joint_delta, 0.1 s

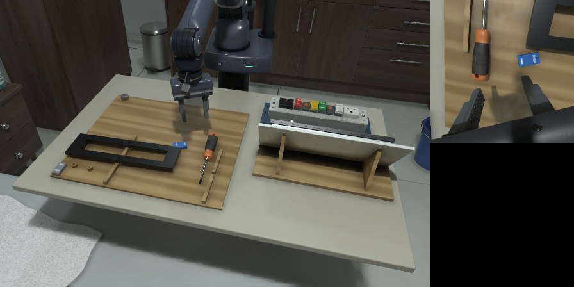R joints 6 57 51 4 72 -28, 660 -47 116, 1 7 -100, 35 -93 -6, 55. Torso joints 492. Base. Camera 1483 125 715, -76 -10 -64, -14 99 0

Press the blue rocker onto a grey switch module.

R521553433467513550500 B500500500
